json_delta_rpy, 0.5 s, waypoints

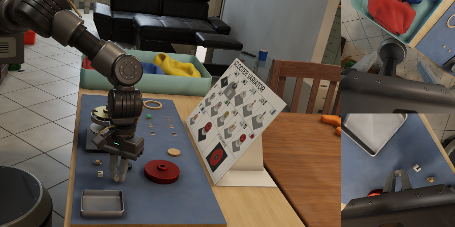R 229 -777 34, 0 0 -100, -61 79 0, 15. L 386 -28 324, 0 0 -100, 0 -100 0, 110. Base. Camera -190 -1580 623, 52 75 -40, 85 -52 13

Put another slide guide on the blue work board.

{"right": {"position": {"x": -0.6, "y": -0.1, "z": -3.7}, "rotation": {"roll": 0.0, "pitch": 0.0, "yaw": 0.1}, "grip": 0.12}, "left": {"position": {"x": 0.0, "y": 0.1, "z": 0.0}}}
